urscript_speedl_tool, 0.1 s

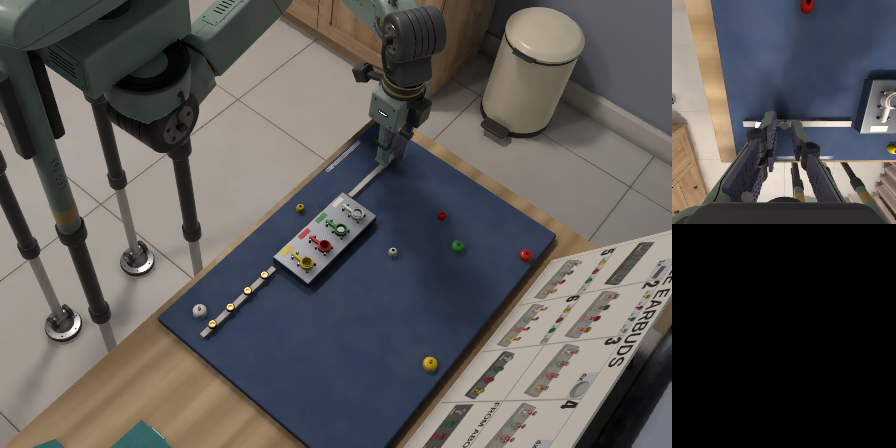R 161 956 814, -1 100 0, -64 0 -77, 18. Base. Camera 1006, 6 82 57, 100 -8 0

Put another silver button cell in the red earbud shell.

speedl(in_tool([0.000, 0.000, 0.009, 0.00, 0.00, 0.00]), a=5)
rq_move(218)
set_base([0.000, 0.000, 0.00])
